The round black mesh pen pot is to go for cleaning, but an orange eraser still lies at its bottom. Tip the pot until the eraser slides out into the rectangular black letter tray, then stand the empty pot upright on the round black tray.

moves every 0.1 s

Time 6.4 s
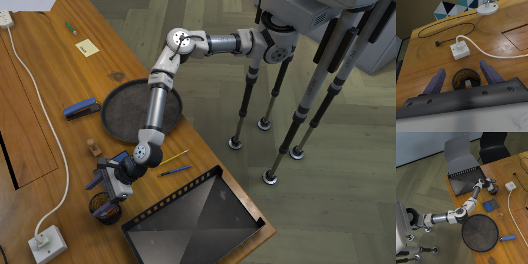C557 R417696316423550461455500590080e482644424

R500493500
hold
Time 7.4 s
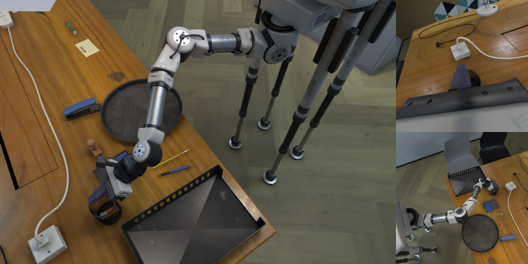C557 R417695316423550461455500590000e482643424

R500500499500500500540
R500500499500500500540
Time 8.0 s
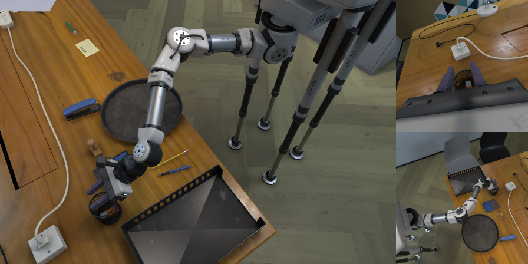C557 R417695316423550461455500590045e482643424

R500500500500500500540
R500500500500500500540
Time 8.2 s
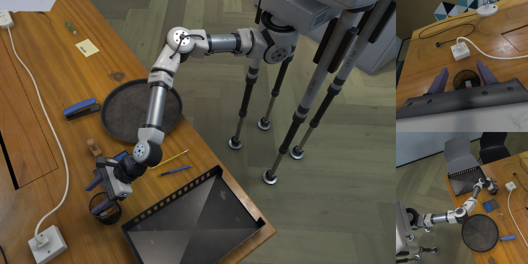C557 R417695316423550461455500590074e482643424

R500500500500500500540
R500500500500500500529
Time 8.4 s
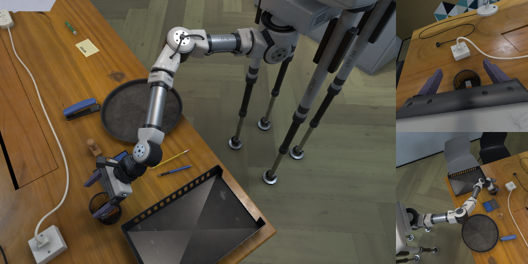C557 R417695316423550461455500590103e482643424

hold
hold
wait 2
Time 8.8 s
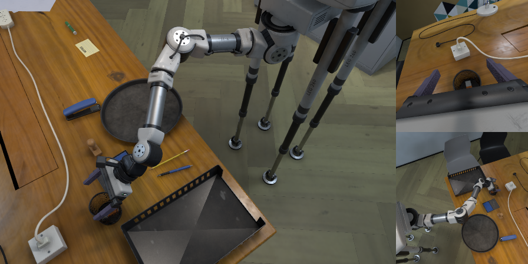C557 R417695316423550461455500590110e482643424

R499504499
R498509499
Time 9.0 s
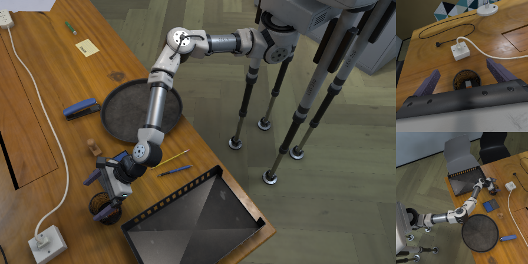C557 R416696316423550461455500590110e482644424

R498518499
R498525499
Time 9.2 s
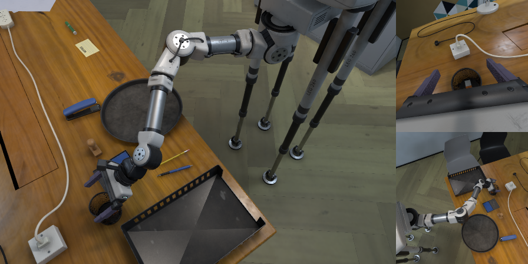C557 R416700316423550461455500590110e482646423

R499530499
R499531500
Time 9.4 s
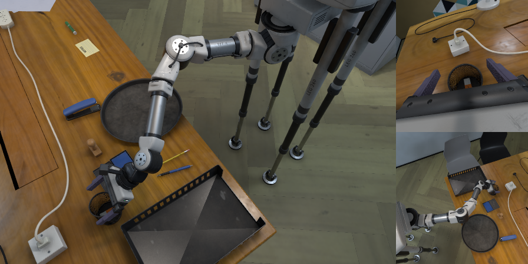C557 R416707316423550462456500590110e481650422

R500527500
R501521500
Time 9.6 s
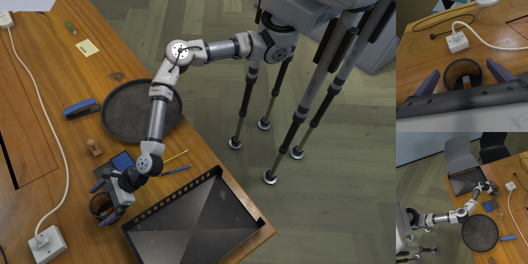C557 R415712316422550461455500590110e481653422

R501515500
R500511500
